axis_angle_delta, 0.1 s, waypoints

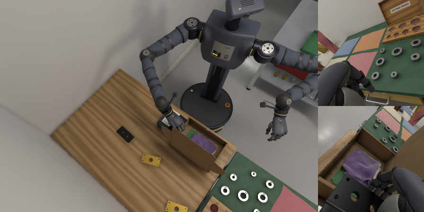R 591 -75 147, 0 0 -100, 22 97 0, 52, tips 15 12 124, 21 79 126, 4 79 126, -12 79 121, -28 74 110. L 459 421 222, 19 -1 -98, -89 -41 -17, 13, tips 15 -27 124, 15 -67 126, 6 -43 74, -10 -40 66, -22 -39 59. Base. Camera 1045 97 1386, -38 -24 -89, -45 89 -5

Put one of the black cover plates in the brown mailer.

right position: 0.9 4.9 0.0; rotation: 0.00 -0.07 -1.00 3.4; gripper: 3.8; thumb: 0.1 3.3 -0.7; index: -0.1 -1.8 -0.3; middle: 0.0 -1.0 -0.2; ring: 0.0 -0.5 -0.1; little: 0.0 0.0 0.0
left position: 0.1 0.0 0.0; rotation: 0.38 0.04 -0.92 0.5; thumb: 0.0 0.0 0.0; index: -0.1 0.1 0.0; middle: 0.0 0.0 0.0; ring: 0.0 -0.1 0.0; little: 0.0 0.0 0.0
base: 0.0 0.0 0.0
